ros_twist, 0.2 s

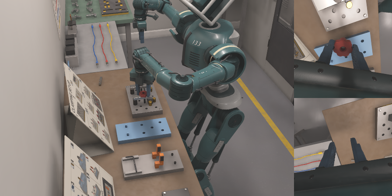R 267 -348 227, 0 0 -100, 15 99 0, 35. L 392 69 156, -1 0 -100, -77 63 1, 40. Base. Camera 776 1389 1108, -24 -78 -58, -95 31 -3

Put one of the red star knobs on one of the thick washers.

right_twist: {linear: {x: 0.000, y: 0.000, z: 0.000}, angular: {x: 0.00, y: 0.00, z: 0.00}}
right_gripper: {position: 0.035}
left_twist: {linear: {x: -0.072, y: -0.217, z: -0.023}, angular: {x: -0.01, y: -0.02, z: 0.40}}
left_gripper: {position: 0.030}
cmd_vel: {linear: {x: 0.000, y: 0.000}, angular: {z: 0.00}}
